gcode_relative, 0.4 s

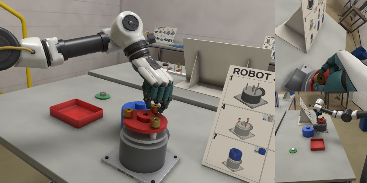R 566 -620 151, 0 1 -100, 3 -100 -1, 10, tips 15 29 124, 15 64 125, 7 43 69, -10 40 61, -21 40 55. Base. Camera 79 -900 387, 77 54 -33, 60 -80 8

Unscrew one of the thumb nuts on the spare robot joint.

G91 G1 X0.4 Y0.2 Z-0.1 A-0.3 B-0.7 C21.7 S0.0
M100 (thumb) 0.8 2.1 -0.6
M100 (index) 0.2 -1.9 -0.7
M100 (middle) 0.1 1.1 -1.6
M100 (ring) -0.1 1.7 -2.5
M100 (little) -0.1 0.3 -1.3
